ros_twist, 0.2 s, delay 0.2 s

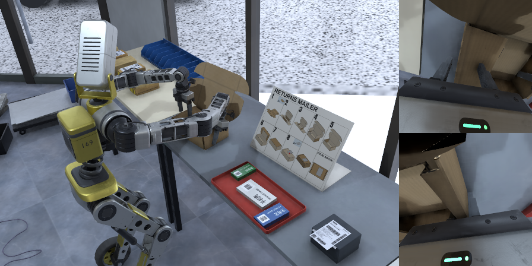R 492 -116 824, -35 -5 -94, 14 -99 0, 12. L 483 105 887, 1 0 -100, 15 -99 0, 60. Base. Camera -350 -1436 1948, 42 71 -57, 83 -55 -7

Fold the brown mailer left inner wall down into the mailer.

right_twist: {linear: {x: 0.000, y: 0.000, z: 0.000}, angular: {x: 0.00, y: 0.00, z: 0.00}}
right_gripper: {position: 0.004}
left_twist: {linear: {x: -0.002, y: 0.005, z: -0.055}, angular: {x: 0.00, y: -0.01, z: -0.02}}
left_gripper: {position: 0.048}
cmd_vel: {linear: {x: 0.000, y: 0.000}, angular: {z: 0.00}}
